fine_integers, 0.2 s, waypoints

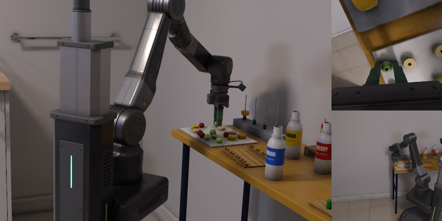R 549 -149 843, 0 0 -100, -81 -58 0, 27. Base. Camera -1405 -838 1352, 88 41 -22, 43 -90 4
54898,-14928,84268,27939,-14315,26,2730,0,0,0

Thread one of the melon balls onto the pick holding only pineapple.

54892,-14904,84306,27937,-14314,-2,1769,8,-3,0
